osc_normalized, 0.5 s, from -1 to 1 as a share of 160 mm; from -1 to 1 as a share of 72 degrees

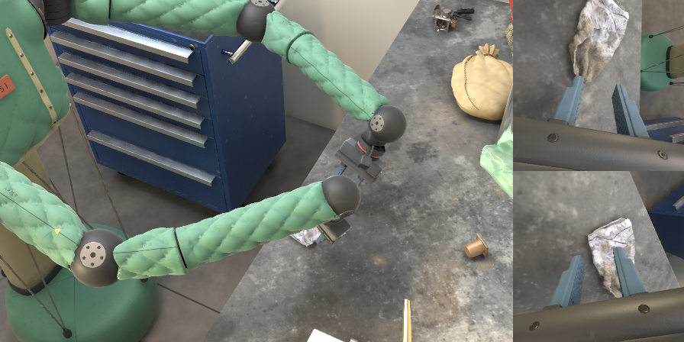R 906 89 64, -33 13 -93, -87 35 36, 35. L 905 229 62, -35 -47 -81, -94 18 31, 35. Camera 1302 -732 1310, -37 56 -75, 87 48 -7

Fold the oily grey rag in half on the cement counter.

[-0.104, -0.157, 0.236, -0.044, -0.111, 0.000, -0.28, -0.092, 0.088, 0.104, 0.002, -0.097, 0.055, -0.26]
